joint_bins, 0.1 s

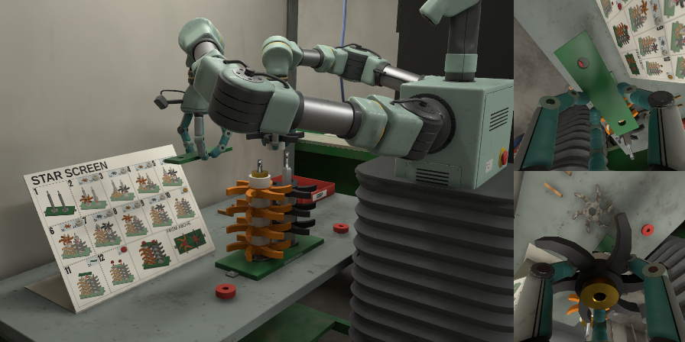R joints 105 5 -88 82 -115 117 34, 489 46 1043, 0 0 -100, -100 -7 0, 45, tips 0 -30 146, 27 15 145, -27 16 145. L joints 113 64 -91 102 -128 137 -12, 436 389 1079, 0 0 -100, 100 0 0, 38, tips 0 38 147, 14 -16 142, -14 -16 142. Torso joints 330. Base. Camera -348 1234 1331, 59 -77 -25, -80 -61 1

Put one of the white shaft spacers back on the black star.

130 122 132 132 129 130 138 55 128 128 128 128 128 128 128 128 128 128 128 128 128 128 128 128 42 128 128 128 128 128 128 128 128 128 128 128 128 128
